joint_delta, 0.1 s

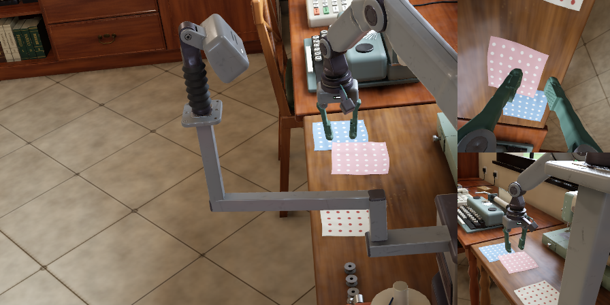R joints -27 63 69 -2 47 33, 471 235 105, 2 -2 -100, 8 100 -1, 35. Camera -985 298 1035, 83 11 -55, 4 -99 -14

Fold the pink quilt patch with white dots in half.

R503612357499520507500
